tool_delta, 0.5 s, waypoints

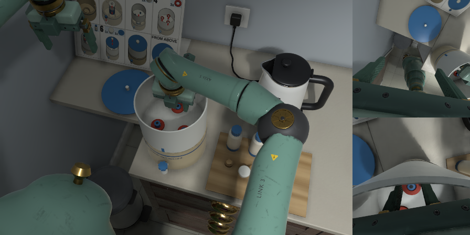R -41 771 491, 4 99 13, 96 0 -29, 39. L -299 566 548, 0 100 0, 99 0 -14, 110. Camera 919, -5 86 50, 100 6 0

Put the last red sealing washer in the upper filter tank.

R499500505500500500495 L500500500
